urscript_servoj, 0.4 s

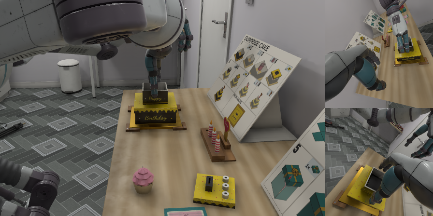R joints -30 140 69 120 112 -41 -14, 599 33 908, 0 0 -100, 10 99 0, 110, tips 21 -7 153, 30 123 155, 6 123 155. L joints 98 48 -30 104 93 -96 -21, 716 240 1003, 0 0 -100, -37 93 0, 68, tips 22 -14 153, 30 -102 155, 6 -102 154. Torso joints 271. Base. Camera 487 -912 1239, 14 91 -40, 99 -15 0
servoj([-0.5216, 2.4458, 1.2092, 2.0879, 1.9509, -0.7099, -0.2428]) # right
rq_move(19) # right
set_thumb([0.021, -0.007, 0.153]) # right
set_index([0.030, 0.123, 0.155]) # right
set_middle([0.006, 0.123, 0.155]) # right
servoj([1.7177, 0.8383, -0.5298, 1.8071, 1.6275, -1.6678, -0.3601]) # left
rq_move(109) # left
set_thumb([0.022, -0.014, 0.153]) # left
set_index([0.030, -0.102, 0.155]) # left
set_middle([0.006, -0.102, 0.154]) # left
set_torso([0.271])
set_base([0.000, 0.000, 0.0000])

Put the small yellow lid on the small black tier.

servoj([-0.5224, 2.3946, 1.2952, 2.0544, 2.0689, -0.8296, -0.3826]) # right
rq_move(20) # right
set_thumb([0.021, -0.006, 0.153]) # right
servoj([1.7204, 0.8370, -0.5305, 1.8067, 1.6271, -1.6691, -0.3587]) # left
rq_move(108) # left
set_thumb([0.021, -0.014, 0.153]) # left
